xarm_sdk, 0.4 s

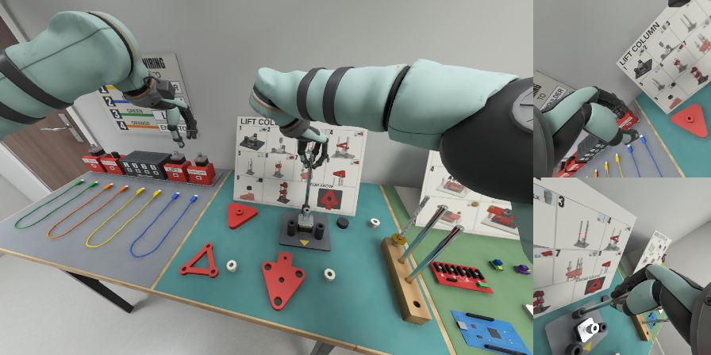R 585 10 214, 0 0 -100, 46 -89 0, 1, tips 13 32 104, 20 42 105, 4 48 105. L 532 305 291, 0 0 -100, -100 -7 0, 33, tips 13 -17 105, 20 -62 106, 5 -62 106. Base. Camera 191 23 464, 77 20 -60, 22 -97 -4
right.set_servo_cartesian([585.3, 9.7, 214.4, 180.0, 0.1, 27.6])
right.set_gripper_position(5)
right.move_thumb(13.3, 31.8, 103.7)
right.move_index(20.3, 42.1, 105.2)
right.move_middle(4.5, 47.6, 105.1)
left.set_servo_cartesian([532.4, 304.7, 291.4, 179.9, 0.1, -86.0])
left.set_gripper_position(344)
left.move_thumb(12.6, -16.8, 104.6)
left.move_index(19.9, -61.8, 105.7)
left.move_middle(5.3, -62.3, 105.8)
base.move(0.0, 0.0, 0.0)

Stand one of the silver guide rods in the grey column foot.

right.set_servo_cartesian([585.1, 9.9, 214.1, 180.0, 0.1, 27.6])
right.set_gripper_position(86)
right.move_thumb(13.2, 27.7, 103.8)
right.move_index(20.4, 46.2, 105.3)
right.move_middle(4.5, 51.9, 105.4)
left.set_servo_cartesian([532.3, 304.6, 291.5, 179.9, 0.2, -86.0])
left.move_thumb(12.7, -16.9, 104.6)
left.move_middle(5.2, -62.4, 105.8)
base.move(0.3, 0.1, 0.0)
